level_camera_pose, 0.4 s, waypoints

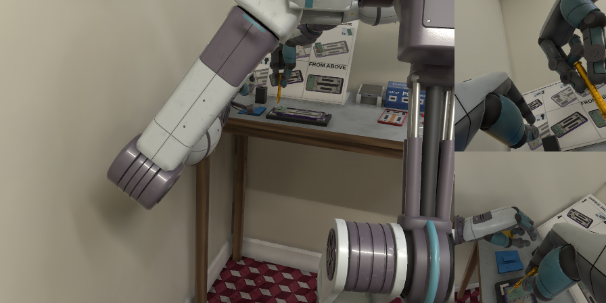R 170 318 1399, -5 100 5, -51 -7 86, 0, tips 22 46 153, 24 69 155, 9 56 79. L 85 350 1494, 44 36 82, 4 91 -42, 0, tips 22 -45 154, 25 -71 155, 9 -55 93. Base. Camera 1254, 1 37 93, 100 -3 0
R543579600495600505449493586000t500500500i500500500m500500500 L521588624544536582504591458000t500500500i500500500m500500500 B500500500

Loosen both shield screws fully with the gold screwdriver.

R542579600493600504433493574000t503518494i503483493m500499500 L521588624544536582504591458001i500500501m500499500
